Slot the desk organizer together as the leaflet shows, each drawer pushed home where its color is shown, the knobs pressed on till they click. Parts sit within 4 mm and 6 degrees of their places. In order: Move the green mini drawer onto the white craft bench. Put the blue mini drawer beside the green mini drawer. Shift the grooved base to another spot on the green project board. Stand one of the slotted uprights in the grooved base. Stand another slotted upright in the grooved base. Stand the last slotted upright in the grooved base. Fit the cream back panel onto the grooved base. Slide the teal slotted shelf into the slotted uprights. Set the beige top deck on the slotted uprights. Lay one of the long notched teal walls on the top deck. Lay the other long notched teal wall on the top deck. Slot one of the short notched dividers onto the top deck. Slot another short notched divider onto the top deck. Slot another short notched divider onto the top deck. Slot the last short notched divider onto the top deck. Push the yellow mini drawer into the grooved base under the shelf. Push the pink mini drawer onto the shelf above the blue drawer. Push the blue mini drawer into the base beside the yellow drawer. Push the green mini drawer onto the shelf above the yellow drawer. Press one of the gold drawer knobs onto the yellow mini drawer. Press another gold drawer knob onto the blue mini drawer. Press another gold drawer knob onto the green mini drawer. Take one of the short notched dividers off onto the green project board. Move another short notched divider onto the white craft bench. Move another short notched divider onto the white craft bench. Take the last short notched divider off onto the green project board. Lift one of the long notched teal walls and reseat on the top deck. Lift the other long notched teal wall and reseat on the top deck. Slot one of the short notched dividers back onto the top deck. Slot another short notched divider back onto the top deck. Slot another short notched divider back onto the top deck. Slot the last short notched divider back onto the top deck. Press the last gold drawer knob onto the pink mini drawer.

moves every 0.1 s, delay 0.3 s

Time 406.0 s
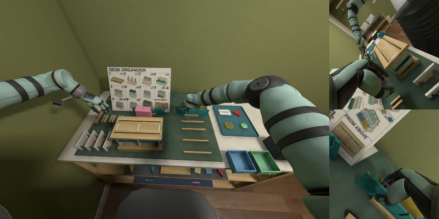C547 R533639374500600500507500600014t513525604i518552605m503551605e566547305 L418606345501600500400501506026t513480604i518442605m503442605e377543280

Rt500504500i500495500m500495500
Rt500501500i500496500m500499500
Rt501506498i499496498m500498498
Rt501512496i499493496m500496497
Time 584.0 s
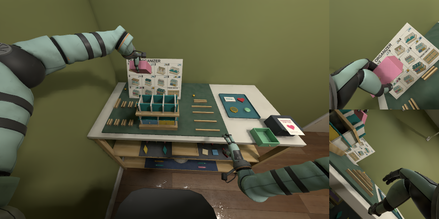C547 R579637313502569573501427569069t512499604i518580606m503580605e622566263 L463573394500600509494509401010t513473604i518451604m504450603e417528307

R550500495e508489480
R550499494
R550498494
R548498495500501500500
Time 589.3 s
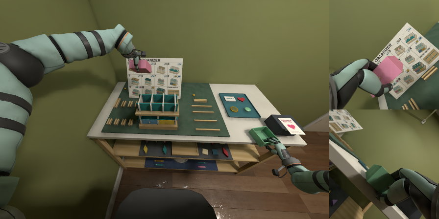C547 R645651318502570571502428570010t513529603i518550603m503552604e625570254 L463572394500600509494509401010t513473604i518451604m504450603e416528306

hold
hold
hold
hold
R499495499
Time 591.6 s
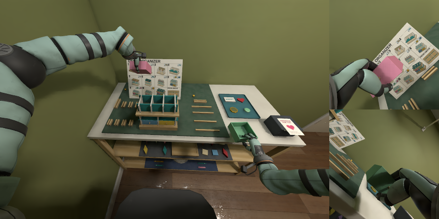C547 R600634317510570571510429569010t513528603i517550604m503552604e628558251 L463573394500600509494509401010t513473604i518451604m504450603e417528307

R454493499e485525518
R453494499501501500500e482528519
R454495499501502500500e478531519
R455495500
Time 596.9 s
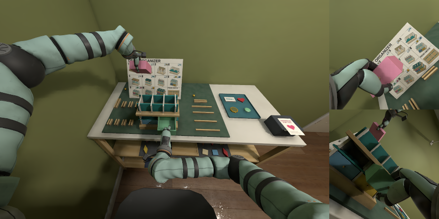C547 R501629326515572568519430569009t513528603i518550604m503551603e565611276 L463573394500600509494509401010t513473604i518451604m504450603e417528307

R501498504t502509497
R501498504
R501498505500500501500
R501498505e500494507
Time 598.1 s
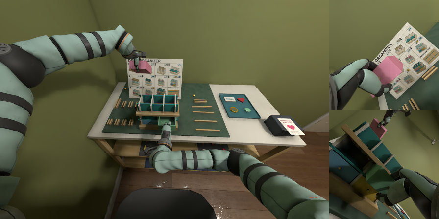C547 R502629334514572568520431569010t513528603i518550604m503551603e565607280 L463573394500600509494509401010t513473604i518451604m504450603e417528307

R500498503
hold
hold
Rt501509498
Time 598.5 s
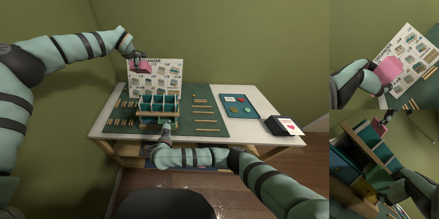C547 R502629336514572568520431569010t513528603i518550604m503551603e565606281 L463573394500600509494509401010t513473604i518451604m504450603e417528307

Rt501504499i500499500m500499500
R501499498t500499500i500501500m500501500
hold
Rt500499500i500502500m500502500
R500499499t500498500i500502500m500503500
Ri500503500
Ri500502500
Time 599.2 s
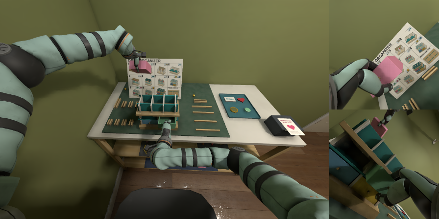C547 R502629336514572568520431569012t513526604i518551604m503551603e565606281 L463573394500600509494509401010t513473604i518451604m504450603e417528306

Rt501500500i500499500m500499500
R501498498t500494500i500506501m500506501
R501497497t500492500i500508501m500508501
R500496496m500507501
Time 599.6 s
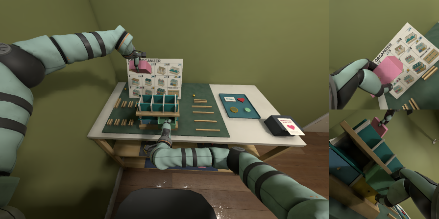C547 R502629336514572568520431569017t513524604i518553604m503554603e565606281 L463573394500600509494509401010t513473604i518451604m504450603e417528306

R500496496t500491501i500510501m500509501
R500496497t500487501i500513501m500513501
hold
R500496497
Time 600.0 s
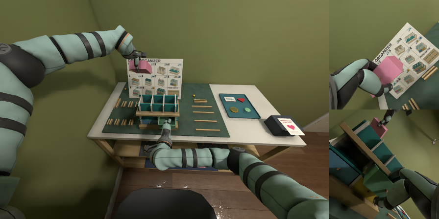C547 R502628335514572568520431569031t513517604i518561605m503561604e565606281 L463573394500600509494509401010t513473604i518451604m504450603e417528306

R499492495
R499489492
R499487489e499500500
R499486488
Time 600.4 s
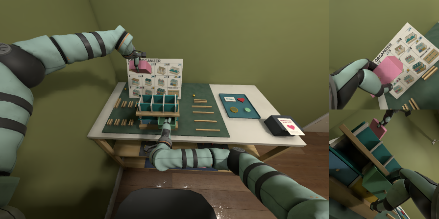C547 R501627335514572568520431569055t513506605i518573606m503573605e565606281 L463573394500600509494509401010t513473604i518451604m504450603e417528306

R499486488
R501491486503499499500i500501500
R504500483508496498500
R507511483512494498500
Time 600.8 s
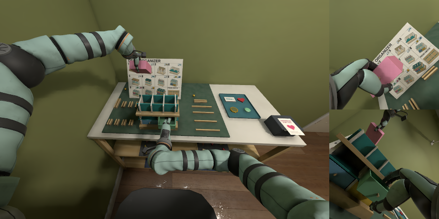C547 R501622330514572568520431569056t513505605i518573606m503573605e565607280 L463573394500600509494509401010t513473604i518451604m504450603e417528307

R509522485512494499500e513502495
R509524491512495498500e510499499
R507519497511495498500
R505514500510495499500
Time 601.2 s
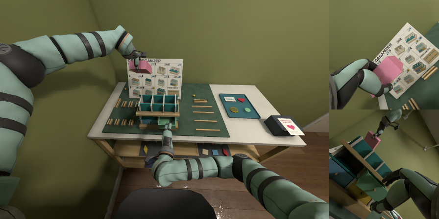C547 R502624324511563577514422561056t513505605i518574606m503573605e568610276 L463573394500600509494509401010t513473604i518451604m504450603e417528307

R504510501509495499500
R503505501506496499500
hold
hold
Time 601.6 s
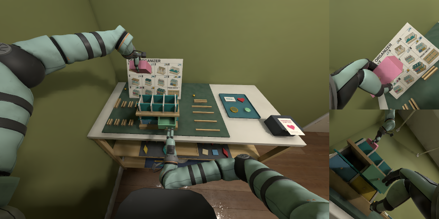C547 R505632323506549587508413548056t513505605i518574606m503573605e571609276 L463573394500600509494509401010t513473604i518451604m504450603e417528307

hold
R500499500
R500499502
R501499504
R501499505
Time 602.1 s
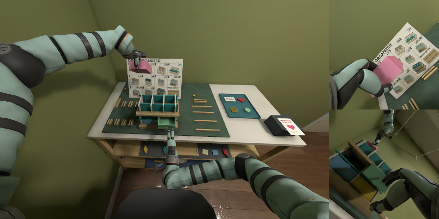C547 R505633324504545589506411545056t513505605i518574606m503573605e572609276 L463573394500600509494509401010t513473604i518451604m504450603e417528307

R501499504
R501499504
R501498505
R500498505
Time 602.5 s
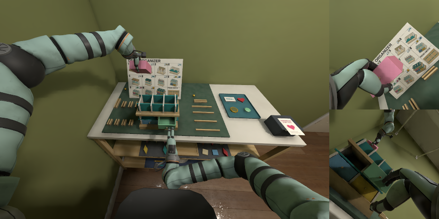C547 R505634326504546589506411545056t513505605i518574606m503573605e572608277 L463573394500600509494509401010t513473604i518451604m504450603e417528307

R500498505
R501498504
R501498504
R500498504
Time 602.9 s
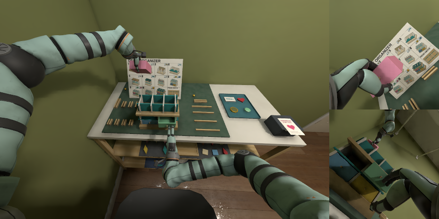C547 R506633328504545589506411545056t513505605i518574606m503573605e572607279 L463573394500600509494509401010t513473604i518451604m504450603e417528307

R500499505
R501499505
R501499504e497495506
R501498504
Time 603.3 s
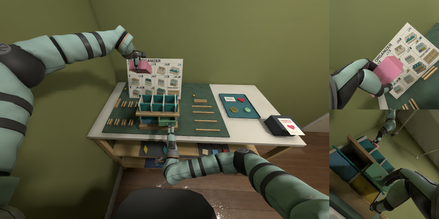C547 R506633331504546589506411545056t513505605i518574606m503573605e571605280 L463573394500600509494509401010t513473604i518451604m504450603e417528307

R500497505
R500498505
R500499504
R500498504
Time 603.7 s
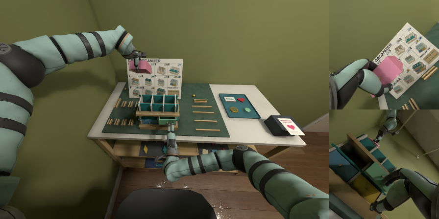C547 R506633333504546589506411545056t513505605i518574606m503573605e571604282 L463573394500600509494509401010t513473604i518451604m504450603e417528307

R500498504
R500498504
R500499504
R501499505
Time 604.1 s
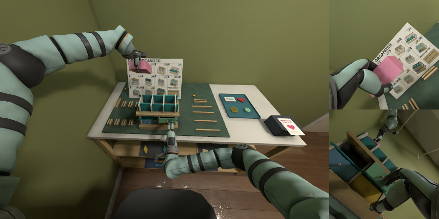C547 R506633336504546589506411545056t513505605i518574606m503573605e570603283 L463573394500600509494509401010t513473604i518451604m504450603e417528307

R501499505
R501498504
R501498503
R501498503
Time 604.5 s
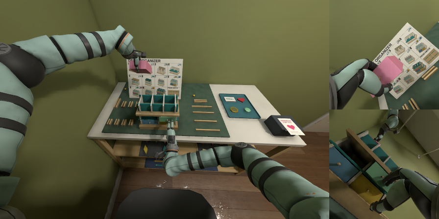C547 R506633338504546589506411545056t513505605i518574606m503573605e570602284 L463573394500600509494509401010t513473604i518451604m504450603e417528306

R501498502
R501499502
R501499503
R500498503
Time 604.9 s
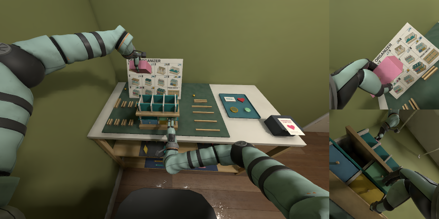C547 R506633340504546589506411545056t513505605i518574606m503573605e569601285 L463573394500600509494509401010t513473604i518451604m504450603e417528306

R500498502
R500499502
R501499502i500500499
R502499503
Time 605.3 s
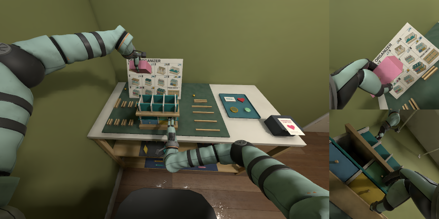C547 R506633342504546589506411545056t513505605i518574606m503573605e569600285 L463573394500600509494509401010t513473604i518451604m504450603e417528306

R501499499
Ri500502500
hold
hold
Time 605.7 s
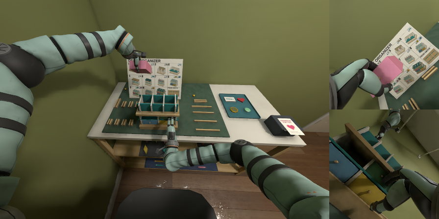C547 R506633343504545589506411545056t513505605i518572605m503573605e569600286 L463573394500600509494509401010t513473604i518451604m504450603e417528307

hold
hold
R501499496i499501501
R501499493
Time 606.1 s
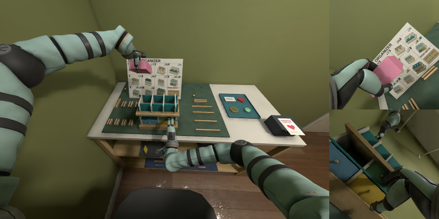C547 R506633342504545589506411545056t513505605i518573605m503573605e569600285 L463573394500600509494509401010t513473604i518451604m504450603e417528306

R501497489
R502496485t500501500i500499500
R505496482t500503500m500499500
R509495480499500499500t500501500i501501500m500498500
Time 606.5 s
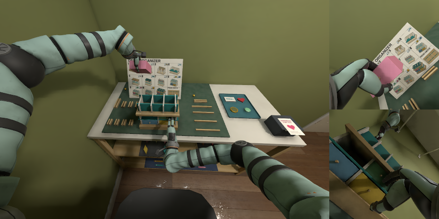C547 R506634341504546589506411545057t513505605i517575606m503573605e570601285 L463573394500600509494509401010t513473604i518451604m504450603e417528306

R515492481498499498500m500499500e519498496
R523491485498499498500t500504500i500498500m500498500e526492498
R531488490496498497500t500501500i500500499m500498500e533485500
R537486494495498496500t500504500i500497500m500495500e539476501
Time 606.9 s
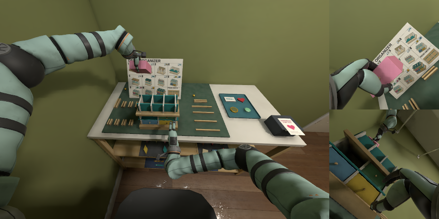C547 R508632334504547588505412546054t513506605i517574606m503573605e574603282 L463573394500600509494509401010t513473604i518451604m504450603e417528306

R540484498495498495500t500503500i500496500e539468503
R541482502494498496500t500503500i500495500m500496500
R540481507494497496500t500503500i500496500
R539481511494497496500t500500499i500500499m500499500
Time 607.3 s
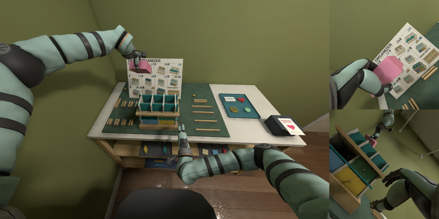C547 R521628329504552585500415552051t513508605i518573605m503570605e588597281 L463573394500600509494509401010t513473604i518451604m504450603e417528306

R536482514494498496500t500505500i500497500m500498500
R533482516495498497500t500501500i500498500m500499500
R528484514495499498500t500503500i500497500m500499500
R522487511496499498500t500499500m500501500e512470495
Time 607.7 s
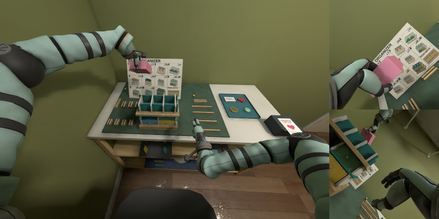C547 R538621331503560580492420560043t513512605i518568605m503566605e605578281 L463573394500600509494509401010t513473604i518451604m504450603e417528307

R515491508497499498500
R509494505
R504496502
hold
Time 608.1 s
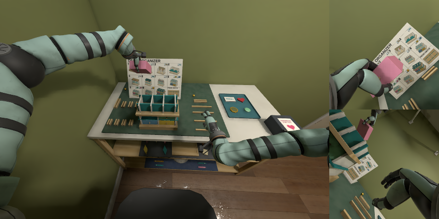C547 R551615337504565576487425565039t513514605i518566605m503565605e613562278 L463573394500600509494509401010t513473604i518451604m504450603e417528307

hold
hold
hold
hold
R499499499
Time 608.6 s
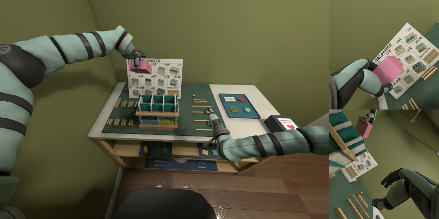C547 R554613339504566575487426566040t513513605i518566605m503566605e615559277 L463573394500600509494509401010t513473604i518451604m504450603e417528307

R498499499
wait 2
R500498499
B499500500
B492496500
B480490500
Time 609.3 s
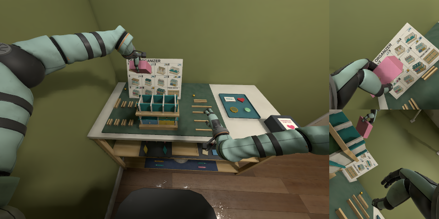C547 R553614339504566575487426566041t513513605i518566605m503566605e614559277 L463573394500600509494509401010t513473604i518451604m504450603e417528306

B467484501
B457480501
B452478501
B452478501
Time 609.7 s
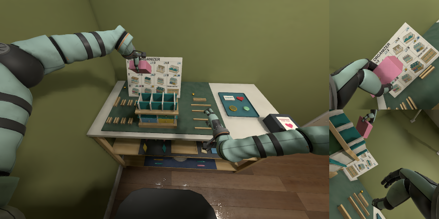C548 R554614337504567574486427567041t513513605i518566605m503566605e615559275 L464574393500600508494508401010t513473604i518451604m504450603e417527305

B459480501
B469485500
B483492500
hold
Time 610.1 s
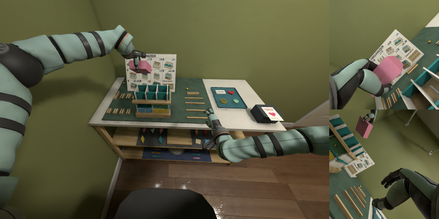C547 R553613339504566575487426566041t513513605i518566605m503566605e613559281 L463572394499600510494510401010t513473604i518451604m504450603e415528311

hold
hold
hold
hold
